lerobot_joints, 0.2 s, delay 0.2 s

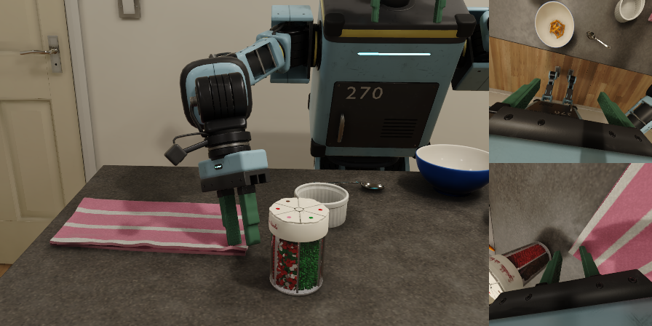R joints 108 30 -64 44 76 -75 57, 746 -331 937, 37 18 -91, -65 -65 -39, 34. L joints 157 7 -82 86 -51 103 -94, 363 -31 1224, 0 0 -100, 0 -100 0, 110. Torso joints 398. Camera 1388 -294 1291, -94 -5 -35, -5 100 0
{"right_j1.pos": 107.8, "right_j2.pos": 30.3, "right_j3.pos": -64.3, "right_j4.pos": 44.3, "right_j5.pos": 75.5, "right_j6.pos": -74.6, "right_j7.pos": 57.1, "right_grip.pos": 31, "left_j1.pos": 156.8, "left_j2.pos": 6.8, "left_j3.pos": -82.5, "left_j4.pos": 85.5, "left_j5.pos": -50.9, "left_j6.pos": 102.9, "left_j7.pos": -93.9, "left_grip.pos": 100, "t1.pos": 398.3}

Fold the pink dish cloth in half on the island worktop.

{"right_j1.pos": 109.6, "right_j2.pos": 31.2, "right_j3.pos": -63.7, "right_j4.pos": 45.7, "right_j5.pos": 75.6, "right_j6.pos": -77.7, "right_j7.pos": 57.3, "right_grip.pos": 31, "left_j1.pos": 157.0, "left_j2.pos": 6.8, "left_j3.pos": -82.3, "left_j4.pos": 85.7, "left_j5.pos": -50.8, "left_j6.pos": 103.0, "left_j7.pos": -93.8, "left_grip.pos": 100, "t1.pos": 397.9}
